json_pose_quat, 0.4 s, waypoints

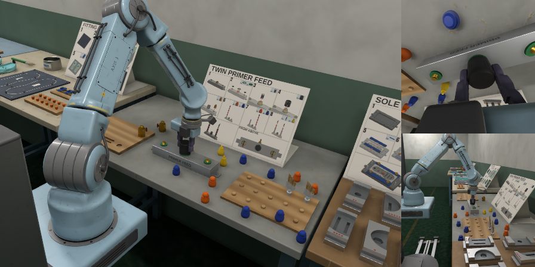R 501 -22 67, 0 0 -100, 11 99 0, 40. Base. Camera -341 -562 662, 76 45 -47, 54 -84 7
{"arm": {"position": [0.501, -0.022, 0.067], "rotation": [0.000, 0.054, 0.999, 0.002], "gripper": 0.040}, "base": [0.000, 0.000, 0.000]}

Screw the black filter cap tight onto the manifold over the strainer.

{"arm": {"position": [0.499, -0.022, 0.066], "rotation": [0.000, 0.088, 0.996, 0.002], "gripper": 0.030}}
